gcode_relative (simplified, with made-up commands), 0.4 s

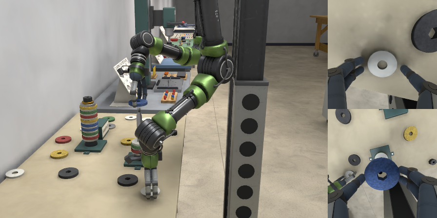R 307 39 263, 0 0 -100, -15 -99 0, 69, tips 0 -44 145, 12 42 146, -12 41 146. L 231 296 22, 0 0 -100, 20 -98 0, 79, tips 0 48 145, 12 -48 147, -12 -48 146. Base. Camera 82 1358 631, 9 -95 -29, -100 -9 -1

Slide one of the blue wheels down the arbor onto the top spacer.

T1 G91 G1 X-0.5 Y1.2 Z-0.5 A0.4 B-0.1 C0.0 S54.1
T2 G91 G1 X0.0 Y0.0 Z0.0 A0.0 B0.0 C0.0 S78.4
